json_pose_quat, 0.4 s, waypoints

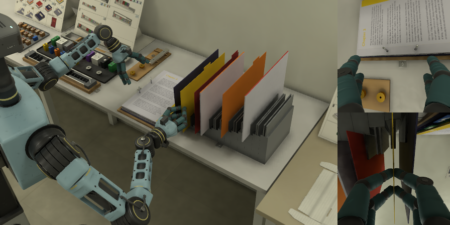R 600 -110 123, 97 24 0, -24 97 1, 0, tips 18 -5 130, 19 5 130, -19 6 130, -19 -5 130. L 635 260 95, 32 -44 -84, -94 -23 -24, 112, tips 19 66 131, 19 -66 131, -19 -66 131, -19 66 131. Base. Camera -123 -1065 1211, 42 61 -67, 79 -62 -7
{"right": {"position": [0.600, -0.110, 0.123], "rotation": [0.703, -0.081, 0.701, 0.087], "gripper": 0.000, "thumb": [0.018, -0.005, 0.130], "index": [0.019, 0.005, 0.130], "middle": [-0.019, 0.006, 0.130], "ring": [-0.019, -0.005, 0.130]}, "left": {"position": [0.635, 0.260, 0.095], "rotation": [0.069, 0.735, -0.615, 0.278], "gripper": 0.112, "thumb": [0.019, 0.066, 0.131], "index": [0.019, -0.066, 0.131], "middle": [-0.019, -0.066, 0.131], "ring": [-0.019, 0.066, 0.131]}, "base": [0.000, 0.000, 0.000]}

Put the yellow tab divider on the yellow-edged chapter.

{"right": {"position": [0.600, -0.110, 0.164], "thumb": [0.018, 0.017, 0.115], "index": [0.019, -0.030, 0.102], "middle": [-0.019, -0.030, 0.102], "ring": [-0.019, 0.030, 0.102]}, "left": {"position": [0.635, 0.259, 0.095]}}
